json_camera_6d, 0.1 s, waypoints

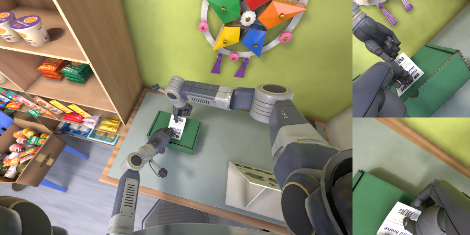R 7 10 768, -14 83 55, 45 -44 78, 0, tips 15 37 123, 16 55 123, 7 45 62, -10 43 56, -22 42 51. L -38 120 743, 22 22 95, -51 86 -8, 79, tips 15 0 124, 21 -93 126, 4 -95 125, -13 -94 122, -28 -95 107. Base. Head -6 57. Camera 1606, 0 -54 -84
{"right": {"position": [0.007, 0.010, 0.768], "rotation": [-0.883, -0.353, 0.309, 0.448, -0.438, 0.779], "gripper": 0.000, "thumb": [0.015, 0.037, 0.123], "index": [0.016, 0.055, 0.123], "middle": [0.007, 0.045, 0.062], "ring": [-0.010, 0.043, 0.056], "little": [-0.022, 0.042, 0.051]}, "left": {"position": [-0.038, 0.120, 0.743], "rotation": [0.833, 0.468, -0.297, -0.510, 0.856, -0.082], "gripper": 0.079, "thumb": [0.015, 0.000, 0.124], "index": [0.021, -0.093, 0.126], "middle": [0.004, -0.095, 0.125], "ring": [-0.013, -0.094, 0.122], "little": [-0.028, -0.095, 0.107]}, "base": [0.000, 0.000, 0.000], "head": [-0.100, 0.999]}

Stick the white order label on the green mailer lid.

{"right": {"position": [0.009, 0.002, 0.774], "rotation": [-0.883, -0.353, 0.309, 0.448, -0.438, 0.779], "gripper": 0.000, "thumb": [0.016, 0.035, 0.124], "index": [0.016, 0.058, 0.124], "middle": [0.007, 0.044, 0.064], "ring": [-0.010, 0.042, 0.057], "little": [-0.022, 0.041, 0.052]}, "left": {"position": [-0.039, 0.123, 0.746], "rotation": [0.832, 0.466, -0.300, -0.514, 0.851, -0.103], "gripper": 0.077, "thumb": [0.015, 0.000, 0.124], "index": [0.021, -0.093, 0.126], "middle": [0.004, -0.089, 0.126], "ring": [-0.013, -0.094, 0.122], "little": [-0.028, -0.095, 0.107]}, "base": [0.000, 0.000, 0.000], "head": [-0.094, 0.996]}
